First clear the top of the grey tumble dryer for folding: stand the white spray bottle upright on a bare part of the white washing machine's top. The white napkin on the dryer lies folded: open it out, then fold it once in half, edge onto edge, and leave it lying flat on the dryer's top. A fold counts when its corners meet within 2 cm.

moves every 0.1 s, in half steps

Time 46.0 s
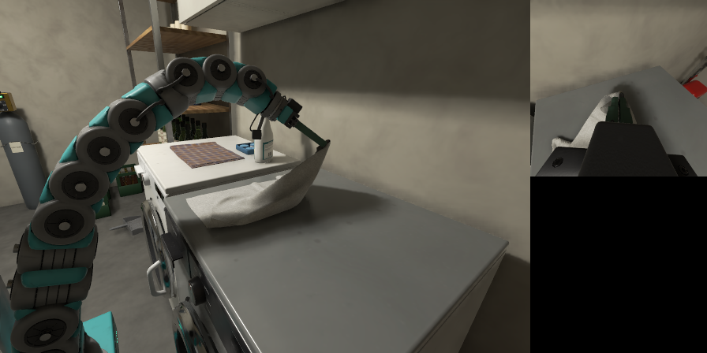C522 R541537407582557507510499400002e434518372

R580540445501494506500
R576544443499494506500
R565554441499494508500
R556562442498494512500
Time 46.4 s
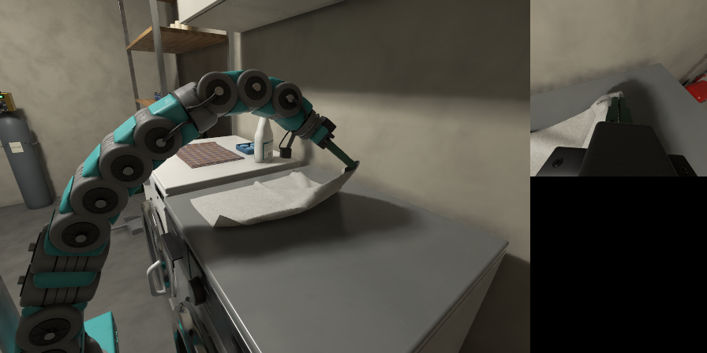C522 R559549393577563512515500401002e449522364

R541554451498494512500
R529542463498496511500
R515520477
R505506491
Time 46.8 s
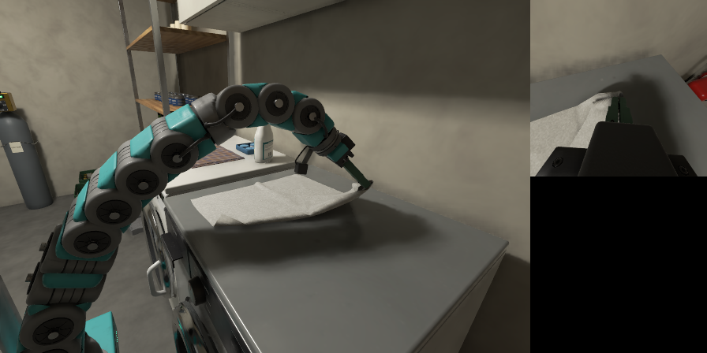C522 R565557386572568513517500401002e458527359

R500500498500500500500
hold
hold
hold
